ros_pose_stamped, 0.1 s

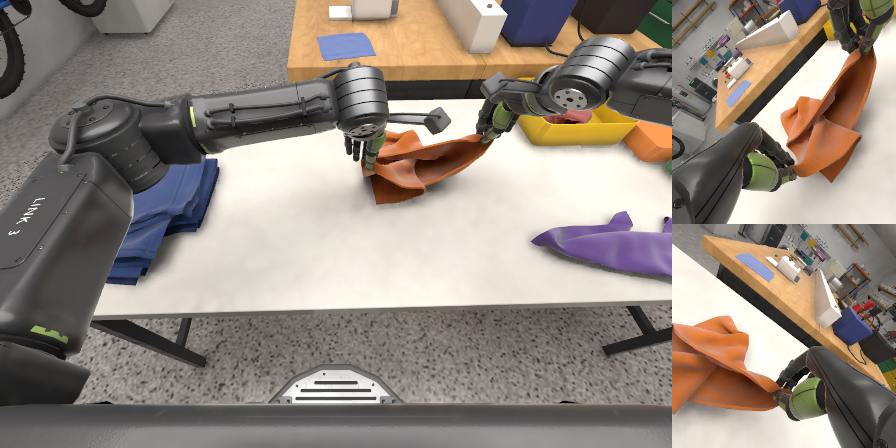R 569 -303 137, 9 -1 -100, 100 -1 9, 2, tips 17 41 123, 21 58 125, 4 57 125, -13 52 121, -28 54 109. L 525 -70 114, 4 0 -100, -98 22 -4, 0, tips 17 -37 126, 22 -53 126, 5 -51 126, -13 -47 122, -28 -49 109. Base. Head 0 55. Camera 95 -2 507, 57 0 -82, 0 -100 0
right_pose: {position: {x: 0.5685, y: -0.3035, z: 0.1365}, orientation: {x: 0.710, y: 0.703, z: 0.029, w: 0.032}}
right_gripper: {position: 0.0019}
right_thumb: {thumb_x: 0.0168, thumb_y: 0.0406, thumb_z: 0.1229}
right_index: {index_x: 0.0208, index_y: 0.0583, index_z: 0.1255}
right_middle: {middle_x: 0.0045, middle_y: 0.0567, middle_z: 0.1252}
right_ring: {ring_x: -0.0127, ring_y: 0.0522, ring_z: 0.1212}
right_little: {little_x: -0.0275, little_y: 0.0541, little_z: 0.1088}
left_pose: {position: {x: 0.5247, y: -0.0702, z: 0.1143}, orientation: {x: -0.625, y: 0.780, z: -0.014, w: 0.014}}
left_gripper: {position: 0.0002}
left_thumb: {thumb_x: 0.0166, thumb_y: -0.0368, thumb_z: 0.1261}
left_index: {index_x: 0.0217, index_y: -0.0527, index_z: 0.1263}
left_middle: {middle_x: 0.0045, middle_y: -0.0514, middle_z: 0.1259}
left_ring: {ring_x: -0.0127, ring_y: -0.0470, ring_z: 0.1215}
left_little: {little_x: -0.0276, little_y: -0.0489, little_z: 0.1094}
base: {forward: 0.0000, left: 0.0000, turn_left: 0.000}
head: {pan: -0.001, tilt: 0.961}

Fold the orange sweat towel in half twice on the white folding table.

right_pose: {position: {x: 0.5686, y: -0.3034, z: 0.1510}, orientation: {x: 0.710, y: 0.703, z: 0.028, w: 0.032}}
right_gripper: {position: 0.0000}
right_thumb: {thumb_x: 0.0167, thumb_y: 0.0537, thumb_z: 0.1178}
right_index: {index_x: 0.0201, index_y: 0.0493, index_z: 0.1221}
right_middle: {middle_x: 0.0046, middle_y: 0.0533, middle_z: 0.1238}
right_ring: {ring_x: -0.0127, ring_y: 0.0521, ring_z: 0.1212}
left_pose: {position: {x: 0.5296, y: -0.0538, z: 0.1362}, orientation: {x: -0.574, y: 0.818, z: -0.017, w: 0.010}}
left_gripper: {position: 0.0000}
left_thumb: {thumb_x: 0.0161, thumb_y: -0.0583, thumb_z: 0.1191}
left_index: {index_x: 0.0202, index_y: -0.0408, index_z: 0.1223}
left_middle: {middle_x: 0.0047, middle_y: -0.0467, middle_z: 0.1236}
left_ring: {ring_x: -0.0126, ring_y: -0.0464, ring_z: 0.1215}
left_little: {little_x: -0.0270, little_y: -0.0487, little_z: 0.1094}
